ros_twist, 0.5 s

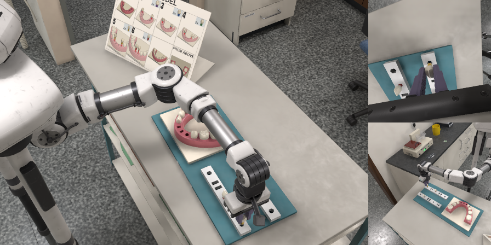R 493 -524 70, 0 0 -100, -95 32 0, 17. Base. Camera -6 -826 1121, 45 48 -76, 72 -70 -1

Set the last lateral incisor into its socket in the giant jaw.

twist: {linear: {x: 0.029, y: 0.092, z: 0.093}, angular: {x: -0.01, y: 0.00, z: 0.21}}
gripper: {position: 0.014}
cmd_vel: {linear: {x: 0.000, y: 0.000}, angular: {z: 0.000}}
